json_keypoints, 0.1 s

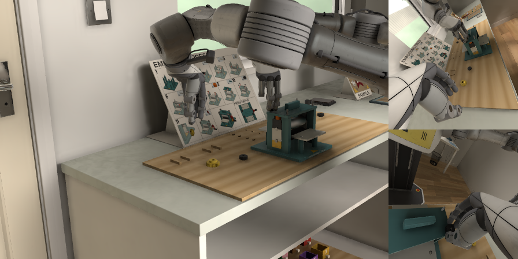R 586 73 918, 1 -1 -100, -73 68 -1, 15, tips 16 34 134, 26 66 135, 7 65 135, -11 46 60. L 568 402 958, 0 0 -100, -50 87 0, 29, tips 15 -28 134, 25 -74 135, 7 -74 135, -12 -74 131. Base. Camera -283 1229 1281, 69 -67 -29, -70 -71 -3
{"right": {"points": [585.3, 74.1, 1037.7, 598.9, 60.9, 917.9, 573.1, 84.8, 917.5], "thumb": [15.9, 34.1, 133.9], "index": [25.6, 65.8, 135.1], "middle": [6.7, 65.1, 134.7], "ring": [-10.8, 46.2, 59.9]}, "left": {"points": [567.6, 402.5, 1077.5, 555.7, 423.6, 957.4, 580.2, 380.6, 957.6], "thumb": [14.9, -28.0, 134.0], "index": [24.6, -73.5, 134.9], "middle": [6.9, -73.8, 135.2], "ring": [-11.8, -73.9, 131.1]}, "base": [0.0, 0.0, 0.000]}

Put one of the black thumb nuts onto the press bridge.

{"right": {"points": [585.6, 71.8, 1037.8, 589.0, 61.7, 917.9, 582.0, 80.9, 917.8], "thumb": [13.9, 53.1, 127.9], "index": [23.7, 56.3, 131.9], "middle": [6.5, 57.7, 131.9], "ring": [-10.8, 45.4, 60.5]}, "left": {"points": [567.4, 402.4, 1077.5, 555.6, 423.6, 957.4, 580.1, 380.7, 957.6], "thumb": [14.9, -28.8, 133.6], "index": [24.6, -74.1, 135.0], "middle": [6.9, -74.5, 135.1]}, "base": [-0.1, 0.0, 0.000]}
